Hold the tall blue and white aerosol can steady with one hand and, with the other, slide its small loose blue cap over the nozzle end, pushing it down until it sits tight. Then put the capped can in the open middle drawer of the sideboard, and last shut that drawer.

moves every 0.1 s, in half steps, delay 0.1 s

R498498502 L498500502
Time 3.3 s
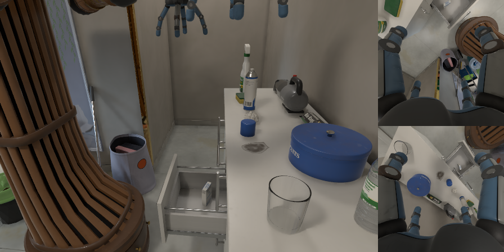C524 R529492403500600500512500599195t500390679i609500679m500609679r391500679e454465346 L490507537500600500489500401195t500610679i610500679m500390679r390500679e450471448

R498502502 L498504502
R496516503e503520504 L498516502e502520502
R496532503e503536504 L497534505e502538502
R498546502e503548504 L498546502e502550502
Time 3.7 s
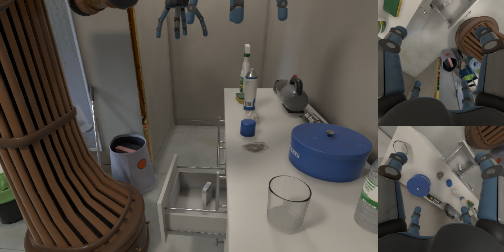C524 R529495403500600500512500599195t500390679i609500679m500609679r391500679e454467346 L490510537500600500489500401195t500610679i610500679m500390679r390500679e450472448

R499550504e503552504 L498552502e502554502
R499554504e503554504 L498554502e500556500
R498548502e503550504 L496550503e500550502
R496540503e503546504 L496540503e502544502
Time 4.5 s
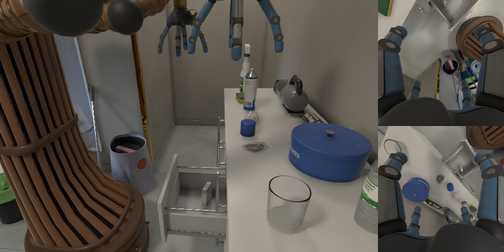C524 R529511403500600500512500599195t500390679i609500679m500609679r391500679e454485346 L491527537500600500489500401195t500610679i610500679m500390679r390500679e450490448

hold
hold
Rt500502500i498500500m500498500r502500500 L508506499497496492500t500498500i498500500m500502500r502500500e493478497
Rt500508500i493500500m500492500r508500500 L516512496492494485500t500492500i492500500m500508500r508500500e487454492
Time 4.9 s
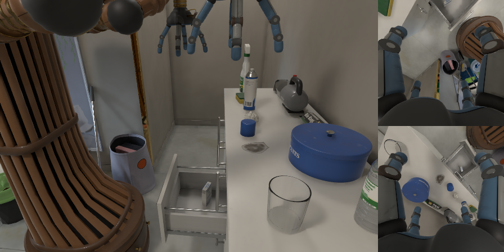C524 R529512403500600500512500599195t500390679i609500679m500609679r391500679e454485346 L491527537500600500489500401195t500610679i610500679m500390679r390500679e450490448

Rt500512500i488500500m500488500r512500500 L523518491489490477500t500488500i488500500m500512500r512500500e480444491
Rt500511500i489500500m500489500r511500500 L529522488486488474500t500489500i489500500m500511500r511500500e480448491
Rt500508500i489500500m500489500r511500500 L533524487484486470500t500492500i489500500m500511500r511500500e487468494
Rt500505500i489500500m500489500r511500500 L534524487483486468500t500495500i489500500m500511500r511500500e491492493
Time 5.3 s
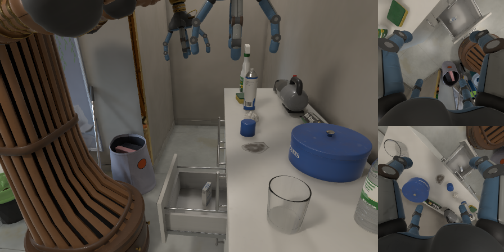C524 R529511403500600500512500599173t500404679i596500679m500596679r404500679e454485346 L497531534517598491497492400173t500596679i597500679m500403679r403500679e446479446

Rt500505500i489500500m500489500r511500500 L534524485485486468500t500495500i489500500m500511500r511500500e489508492
Rt500506500i489500500m500489500r511500500 L534524483485486468500t500494500i489500500m500511500r511500500e486508490
Rt500507500i489500500m500489500r511500500 L534526485483484468500t500493500i489500500m500511500r511500500
R499498504t500508500i489500500m500489500r511500500 L534526485483484468500t500492500i490500500m500510500r510500500
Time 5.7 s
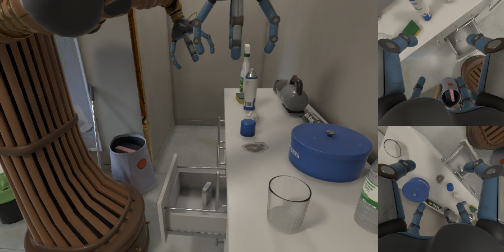C524 R529511403500600500512500599152t500411679i583500679m500583679r417500679e454485346 L506537530540590483504479402152t500589679i583500679m500417679r417500679e444478444

R507512517t500509500i489500500m500489500r511500500e507490509 L534528485485486468500t500491500i495500500m500505500r505500500
R515528532t500509500i489500500m500489500r511500500e505476509 L534528483485486468500t500491500i497500500m500503500r503500500
R521544546t500509500i490500500m500495500r505500500e508462515 L534528485483486468500t500502500
R528556557t500509500i495500500m500495500r505500500e514456524 L532528485483486468500t500496500i486500499m500514499r514500499
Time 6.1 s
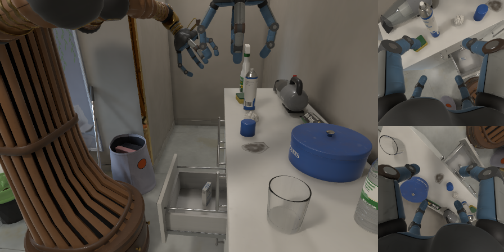C524 R532516408499600500512500599127t500422679i570500679m500569679r431500679e455482347 L515543526562576479509466406135t500578679i576500679m500424679r424500679e442480442

R533564564t500509500i497500500m500496500r504500500e521458535 L534528485483486468500t500500499i499500500m500501500r501500500e484540488
R534566568t500500499i498500500m500498500r502500500e528488542 L534528483483486468500t500495500e478552487
R534568568t500507499i486500498m500486498r514500498e538522551 L536530485485486468500t500497500
R536572568t500503500i499500500m500499500r501500500e538540553 L538528486485486468500
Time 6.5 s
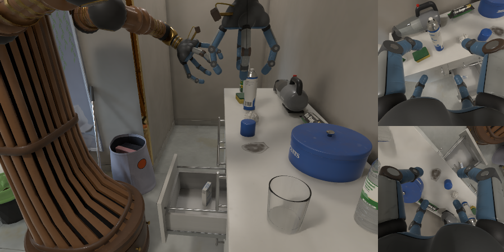C524 R539530421499600499512501599117t500429679i565500679m500566679r434500679e460475355 L523548522579557478509453413130t500577679i573500679m500427679r427500679e439487440

R536570570t500505500m500501500r499500500e539542559 L538530486483484468500
R534568570e540540565 L538530484483484468500
R532570566i503500500e533540562 L540530482485486468500
R529574562 L542532482485486468500
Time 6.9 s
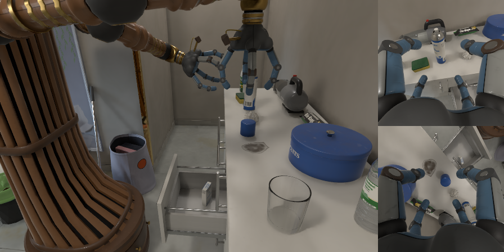C524 R547546435498600500512500599109t500435679i564500679m500564679r436500679e468482367 L533554518592534482506440420130t500575679i574500679m500426679r426500679e436495439

R526580555 L544536484484484470500
R521580546 L544538486484486470500
R510570529 L539534490488488475500e505540509
R504554512e504542516 L530528496491490481500e510530511
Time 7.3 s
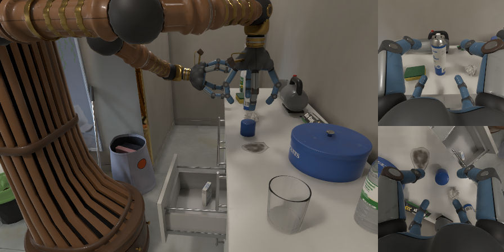C524 R553563446499600500512500599109t500435679i565500679m500564679r436500679e473492379 L543562514599512489500430428130t500575679i574500679m500426679r426500679e434505439

R499528504 L516516498
hold
hold
hold
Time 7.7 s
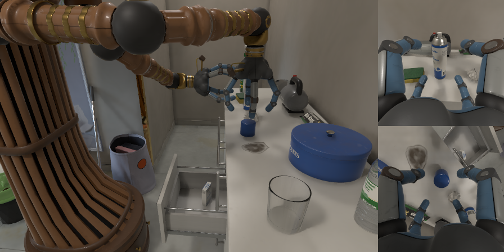C524 R553569446499600500512500599109t500435679i565500679m500564679r436500679e473497380 L547564514600505492498429430130t500575679i574500679m500426679r426500679e435509440

hold
R498500502
L499498504
R497498505
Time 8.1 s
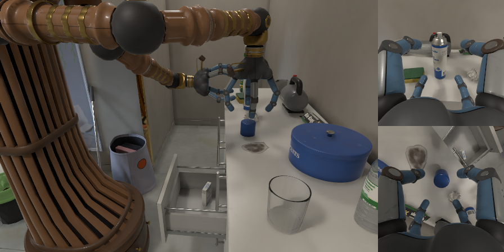C524 R553569446500600500512500599109t500435679i565500679m500564679r436500679e473497380 L547564514600505492498429430130t500575679i574500679m500426679r426500679e435508440

hold
hold
hold
R498512502t500505500i494500500m500494500r506500500 L514504500500496498500t500494500i495500500m500505500r505500500
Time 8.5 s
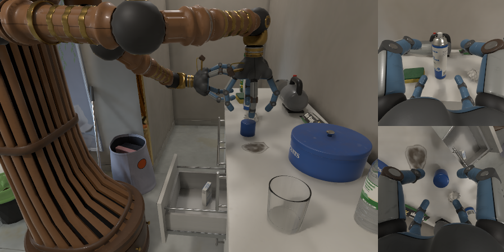C524 R553569447500600500512500599109t500435679i565500679m500564679r436500679e473497380 L547564514600506492498429430130t500575679i574500679m500426679r426500679e435509440

R498530502t500511500i489500500m500489500r511500500 L534510499500492498500t500489500i489500500m500511500r511500500
R496546503t500512500i488500500m500488500r512500500 L555516500500488500500t500493500i494500500m500506500r506500500
R496552501t500512500i487500500m500488500r512500500 L567516502500486500500t500492499i488500499m500512499r512500499
R496550501t500503500i494500499m500494499r506500499e499526508 L563514503t500498500i498500500m500502500r502500500e533496517
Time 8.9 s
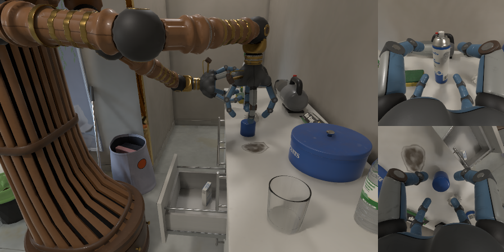C524 R553577447499600500512500599088t500446679i554500679m500554679r446500679e473501381 L556567514600505498502429430113t500566679i567500679m500433679r433500679e437509441

R498542502t500512496i481500494m500481494r519500494e499520508 L551508503498496502500t500495499i493500499m500507499r507500499
R496534503498500498500t500503500i498500500m500498500r502500500 L539504504t500484497i479500495m500521495r521500495
R496526503t500509498i488500497m500488497r512500497 L531504502500500500500t500496499i494500499m500506499r506500499
R498512502t500497502i506500503m500506503r494500503 L516502502t500504501i506500501m500494501r494500501
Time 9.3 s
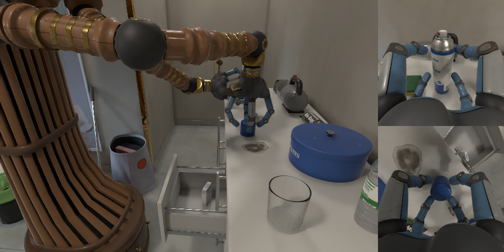C524 R553586447500600499512501599067t500455677i542500677m500542677r458500677e473506381 L567569514600505501505428431086t500554677i552500676m500448676r448500676e443508444

Rm500505502r495500502 Lt500509502i513500503m500487503r487499503
Li508500502r492500502
R496498501 Lm500497500
Lr501500500
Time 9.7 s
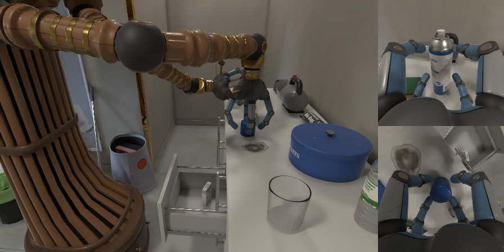C524 R553587447500600499512501599073t500453679i546500679m500546679r454500679e473507382 L568569514600505501504428430106t500562679i563500679m500437679r437500679e444509445

Lm500501500r501500500
hold
R498496502 L498498502i499500499
hold
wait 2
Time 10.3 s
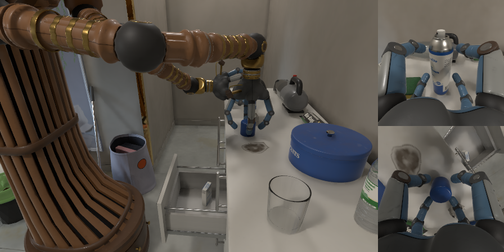C524 R553587447500600499512501599074t500453679i547500679m500547679r453500679e473507381 L568569514600505501504428430105t500562679i562500678m500438679r438500679e444509445

Rt500505500i494500500m500494500r506500500 Lt500494500i495500501m500506500r506500500
Rt500511500i488500500m500489500r511500500 Lt500489500i489500501m500511500r512500500
Rt500511500i487500500m500488500r512500500 Lt500488500i488500500m500512500r513500499
Rt500512500i487500500m500488500r512500500 Lt500488500i487500500m500512500r513500500
Rt500510500i498500500m500494500r503500500 Lt500492500i488500500m500512500r508500500
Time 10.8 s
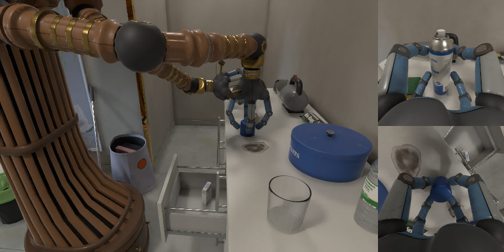C524 R553587447500600499512501599054t500463679i537500680m500537679r463500679e473507381 L568569514600505501504428430084t500552679i552500679m500448679r448500679e444509445

Rt500508496i486500493m500487494r513500494 Lt500492497i487501496m499512496r513499496
Rt500516490i473500485m500473485r527500485 Lt500483492i474502489m498525489r525498489
Rt500523486i463500478m500462477r537500478 Lt500474489i464503483m497535483r536497483
R498484500i464500480m500465480r536500480 L496494503t500475490i468506485m495532486r532495486
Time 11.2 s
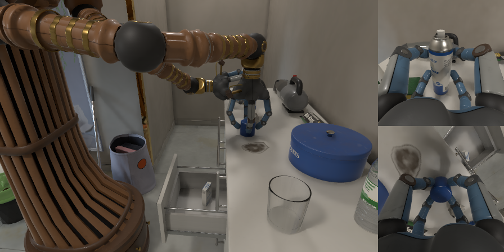C524 R553587447500600499512501599051t500465679i535500679m500536679r464500679e473507381 L569569514600505501504428430076t500549678i547496678m503453678r453503678e444509445

R496458501i465501480 L494488503i470511487m491529488r527491488
R499430504e502466500 L492480499500504500500t500480492i473517488m487527489r524486490
R499408508e507454507 L488474498500508500500i473520488r523484490
R500396512e508450513 L483478496500512500500i473521488m486527489r523483490
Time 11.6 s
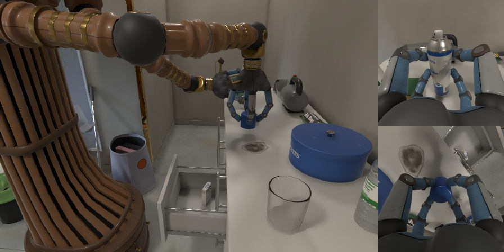C524 R553576447500600499513501599050t500465678i534500678m500535679r465499678e473503380 L568567514600505499503429430068t500545677i542490676m507457676r460508675e444508445

R500394516e506448515 L481486497498514500500i473523487m486527488r524482489
R499394520e509448521 L479492497500516498500i473524487m485527488r524481489
R497392525e511448531 L477492495500518498500i473526487m484527488r524479489
R499394533e512448541 L477492493500520500500i473527487r524478489
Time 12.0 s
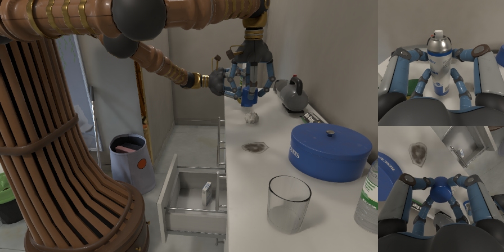C524 R553553450500600499512501599050t500465678i534500678m500535679r465499678e474491382 L563565512599505488495429430068t500545677i543490676m507457676r460508676e444508445

R500396540e509446545 L477490493500520500500i473528487m483527488r524477488
R497406551r535502480e510452555 L477492495500518498500m482527488r525476488
R497416565e512458571 L477494495500518498500m481527488r525475488
R499432579e514468585 L479490495500518498500
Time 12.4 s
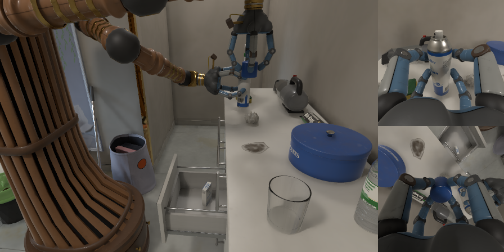C524 R553532460500600499512501599050t500465678i534500678m500535679r465500678e476479390 L559563510597505475486429431068t500545677i543491676m507457676r460507676e445512446

R497456593e511476591 L477492497498520500500m480528487r525475487
R496478602 L479492497498520500500
R495490606 L479492495500518500500t501480492m478528487
R495500608 L481492495500516498500
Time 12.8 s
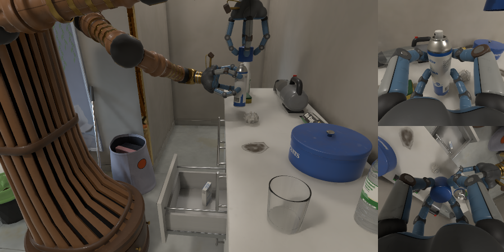C524 R553523480499600499512501599050t500465678i534500678m500535679r465500678e478472408 L554562508592506461477428434068t500545677i543490676m507457676r460507676e447517449

R497506604e498504609 L483494494500514498500t501480492i474528487m477528487
R497510589e491504594 L485496496500512500500
R495514565e492508572 L489496495500510500500t501480491m476528486
R495514537e494508543 L493496497
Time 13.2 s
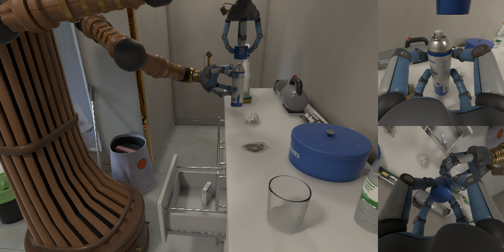C524 R553525501499600499512501599050t500466678i534500678m500535679r465500678e478473430 L551561507588506453471428437068t500545677i543490676m507457676r460507676e448520451

R496504513e496506517
R496498501i466501481m498465480
hold
hold
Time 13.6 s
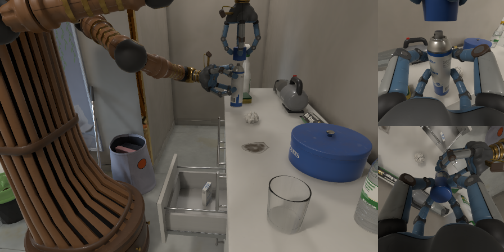C524 R553527505500600499512501599050t500465678i534500678m500535679r465500678e477473435 L550561507587505451470428437068t500545677i542490676m507457676r460507676e448521452

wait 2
L496494499t501480491m475528486
R495496497 L495494497t501480491
Lt501480491
Lt501480492i473528487
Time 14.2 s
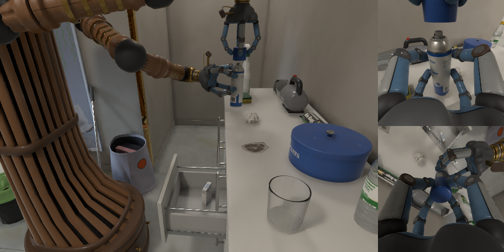C524 R553527505500600499512501599050t500465678i534500678m500535679r465500678e478473435 L550561507587505451470428437068t500545677i542490676m506457676r459507676e448521452

Lt501480492
R496502501 Lt501480491
R494512503 L498498502502500498500t501480491
R491524505 L498498502506500497500t501480491
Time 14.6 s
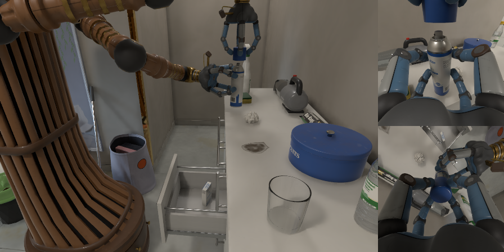C524 R553527505500600499512501599050t500465678i534500678m500535679r465500678e478474435 L550561507587505451469428437068t500545677i542490676m506457676r459507676e448521451

R492532503502500500500 L498496502506500499500t501480492
R494532501 Lt501480492
R496528499 Lt502480492
R496522499 Lt502480492
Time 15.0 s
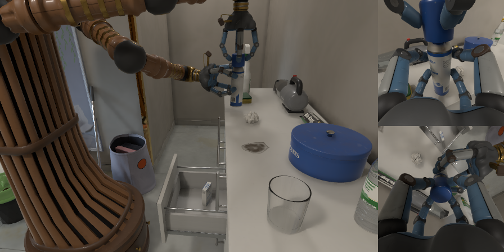C524 R552534506500600500512500599050t500465678i534500678m500535679r465500678e478478433 L550561507587506452469430435068t500545677i542490676m506457676r459507676e448522452

R496518499 Lt502480491
R498516498 Lt502480491
R498514498 Lt502480492r525475488
R496514499 Lt502480492
